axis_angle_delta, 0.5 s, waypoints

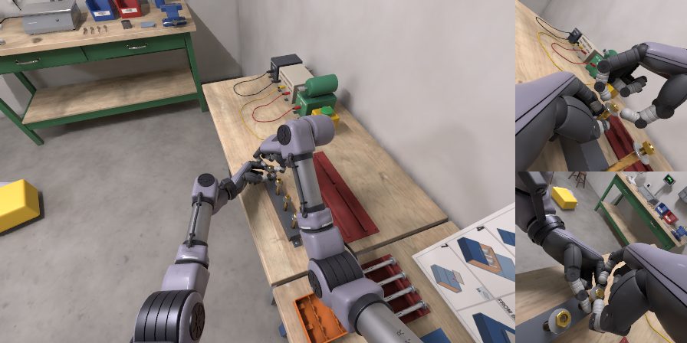R 663 -186 898, 0 0 -100, 78 62 0, 13, tips 15 27 109, 23 66 110, 5 44 74, -11 40 66, -27 37 59. L 656 -193 870, -25 -96 -15, -97 25 0, 0, tips 15 -44 123, 21 -52 123, 5 -52 124, -12 -43 55, -28 -40 51. Base. Head -16 52. Camera 232 -22 1457, 60 -17 -78, -27 -96 0

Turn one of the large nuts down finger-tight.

right position: 0.3 0.4 -0.1; rotation: 0.02 0.00 1.00 27.9; gripper: 0.9; thumb: 0.1 0.2 -0.2; index: 0.0 -0.3 -0.1; middle: 0.0 -0.1 0.0; ring: 0.0 0.0 0.0; little: 0.0 0.1 0.0
left position: 0.4 0.9 -0.1; rotation: 0.64 -0.57 0.51 0.6; thumb: 0.5 -2.5 -1.2; index: -0.1 1.1 -0.5; middle: 0.0 1.8 -1.3; ring: 0.0 0.0 0.0; little: 0.0 0.1 0.0
base: 0.0 0.0 0.0
